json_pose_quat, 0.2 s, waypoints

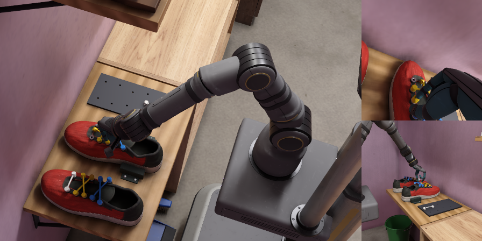R 502 119 104, -5 4 -100, 82 -57 -6, 6, tips 13 26 104, 13 52 105, 5 37 62. Base. Camera 217 901 1515, 7 -54 -84, -95 -30 11
{"arm": {"position": [0.502, 0.119, 0.104], "rotation": [0.027, -0.885, -0.465, 0.013], "gripper": 0.006, "thumb": [0.013, 0.026, 0.104], "index": [0.013, 0.052, 0.105], "middle": [0.005, 0.037, 0.062]}, "base": [0.000, 0.000, 0.000]}

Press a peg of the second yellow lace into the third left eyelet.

{"arm": {"position": [0.501, 0.118, 0.098], "rotation": [0.029, -0.885, -0.464, 0.015], "gripper": 0.007, "thumb": [0.013, 0.025, 0.104], "index": [0.013, 0.053, 0.105], "middle": [0.005, 0.037, 0.063]}}
